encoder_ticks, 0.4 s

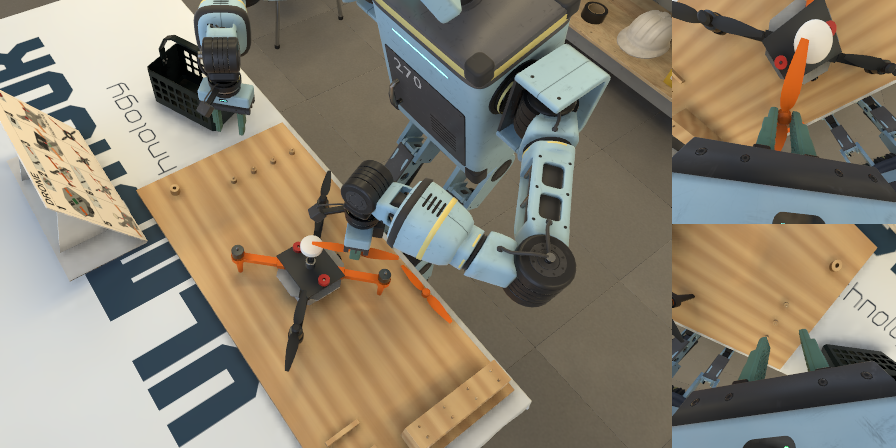R joints 92 47 -71 109 80 -98 15, 467 -229 963, 0 1 -100, 70 -71 0, 42. L joints 102 47 -83 117 -94 94 24, 427 197 972, -1 0 -100, -71 -70 1, 18. Torso joints 457. Base. Camera 858 602 1946, -37 -41 -83, -80 59 7
3099,2583,1236,3285,2961,928,2214,42,3212,2578,1102,3375,980,3112,2323,18,457,0,0,2048

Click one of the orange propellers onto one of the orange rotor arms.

3099,2583,1236,3285,2961,928,2214,42,3221,2382,1099,3171,964,3119,2314,0,457,0,0,2048
